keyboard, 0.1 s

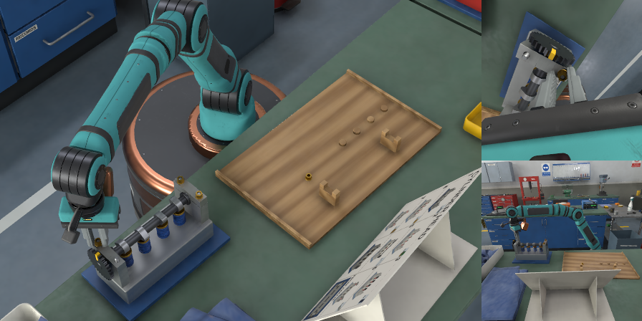R -327 1365 939, 0 100 1, -100 0 3, 18. Camera 1533, -2 77 64, 100 2 0

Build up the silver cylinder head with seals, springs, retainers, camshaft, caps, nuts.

> r1 q2 z9
